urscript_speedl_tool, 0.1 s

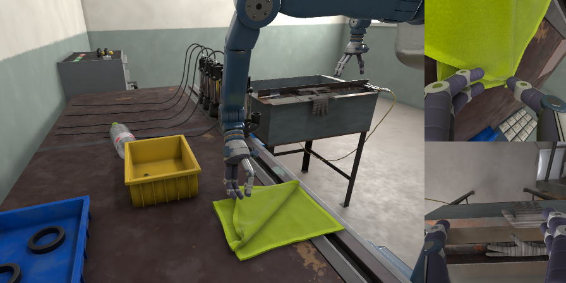R 690 266 1360, 0 100 0, -96 0 -29, 126, tips 0 -75 146, 12 74 147, -12 74 147. L 75 444 609, 9 73 -68, 49 -62 -61, 31, tips 0 25 146, 12 -23 147, -12 -23 147. Camera 511, -1 42 91, 100 2 0

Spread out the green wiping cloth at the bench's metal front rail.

speedl(in_tool([0.000, 0.000, 0.000, 0.00, 0.00, 0.00]), a=5) # right
rq_move(0) # right
set_thumb([0.000, 0.000, 0.000]) # right
set_index([0.000, 0.000, 0.000]) # right
set_middle([0.000, 0.000, 0.000]) # right
speedl(in_tool([0.066, -0.081, -0.075, 0.44, -0.16, -0.51]), a=5) # left
rq_move(193) # left
set_thumb([0.000, 0.000, 0.000]) # left
set_index([0.000, 0.000, 0.000]) # left
set_middle([0.000, 0.000, 0.000]) # left
